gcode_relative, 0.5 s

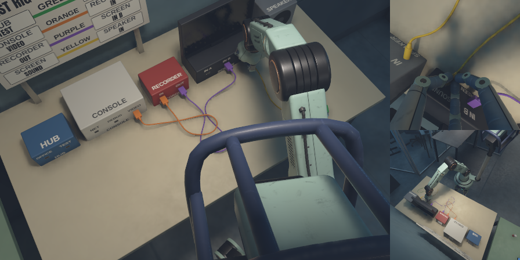R 485 -319 44, 20 -20 -96, 9 98 -19, 6, tips 0 -13 145, 7 4 145, -9 5 145. Base. Camera 11 304 1113, 34 -26 -90, -65 -76 -2

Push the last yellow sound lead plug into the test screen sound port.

G91 G1 X1.7 Y0.2 Z0.0 A-0.3 B-0.3 C0.2 S0.0
M100 (index) -2.3 -0.2 -1.1
